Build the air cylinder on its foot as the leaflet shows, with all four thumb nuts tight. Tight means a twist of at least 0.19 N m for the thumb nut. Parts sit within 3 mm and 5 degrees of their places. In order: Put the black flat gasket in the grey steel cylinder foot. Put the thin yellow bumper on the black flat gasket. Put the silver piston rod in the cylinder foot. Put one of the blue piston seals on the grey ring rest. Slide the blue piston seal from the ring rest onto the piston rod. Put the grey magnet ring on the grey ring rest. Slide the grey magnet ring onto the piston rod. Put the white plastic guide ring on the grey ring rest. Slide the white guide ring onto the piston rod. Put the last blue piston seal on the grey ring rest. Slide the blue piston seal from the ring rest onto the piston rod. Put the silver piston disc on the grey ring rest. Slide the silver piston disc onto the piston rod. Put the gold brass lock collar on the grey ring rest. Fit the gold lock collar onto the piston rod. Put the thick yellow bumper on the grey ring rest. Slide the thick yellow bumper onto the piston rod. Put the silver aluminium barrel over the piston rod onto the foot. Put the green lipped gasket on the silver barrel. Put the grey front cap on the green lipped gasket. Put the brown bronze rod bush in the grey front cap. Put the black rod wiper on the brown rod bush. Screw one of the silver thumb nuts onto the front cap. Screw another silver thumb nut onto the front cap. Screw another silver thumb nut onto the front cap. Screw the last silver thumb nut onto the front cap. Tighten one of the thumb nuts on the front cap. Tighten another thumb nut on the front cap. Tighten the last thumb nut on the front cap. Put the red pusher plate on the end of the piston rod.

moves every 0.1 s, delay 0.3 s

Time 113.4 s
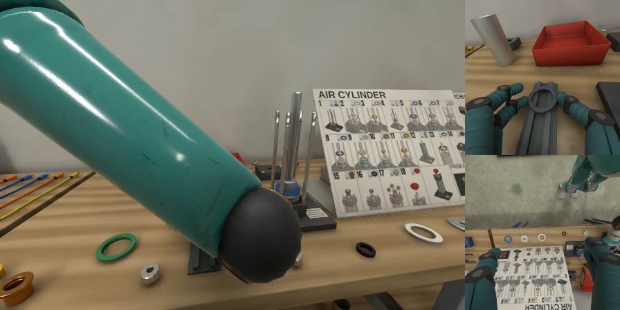C517 R585469288500600502401500485126t500425646i512574647m488574647e607412215 L482554327468547582595520526044t500528645i512463647m488471649e444477276 E491517

L501488500
L501486500
L501483500
L501482500
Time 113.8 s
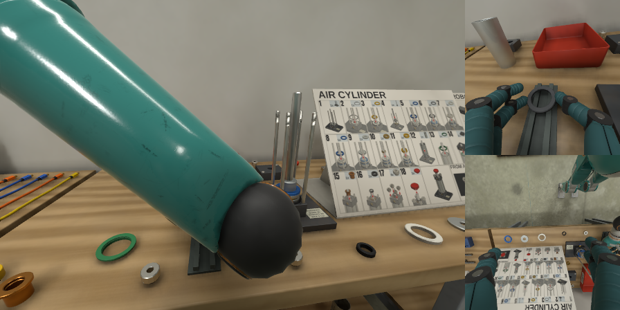C517 R585469288500600502401500485126t500425646i512574647m488574647e607412215 L482551327468547582595519525044t500528645i512463647m488470649e444474276 E491517

L502479500500501500500
L503477500
L504475500
L505472500
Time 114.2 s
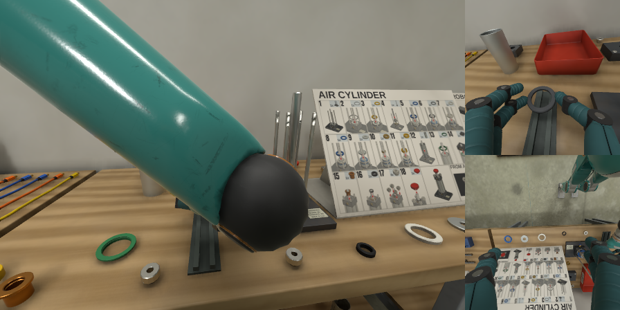C517 R585469288500600502401500485126t500425646i512574647m488574647e607412215 L483544327468547582595519525044t500527645i512463647m488470649e443468276 E491517

L507469499500501500500
L509468499
L511466500500501500500
L513465500
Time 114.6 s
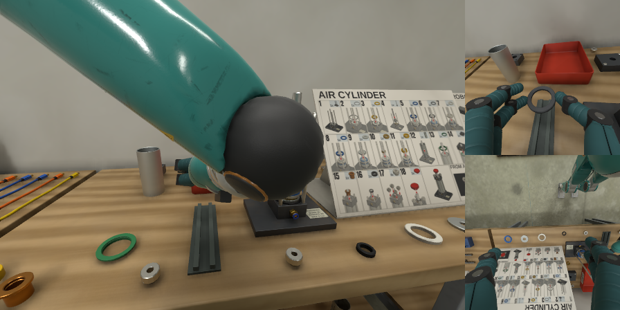C517 R585469288500600502401500485126t500425646i512574647m488574647e607412215 L485532327469547583595519524044t500527645i512463647m488470649e442459275 E491517

L514464500500501500500
L514462501500502500500
L518459501
L523458502500501500500
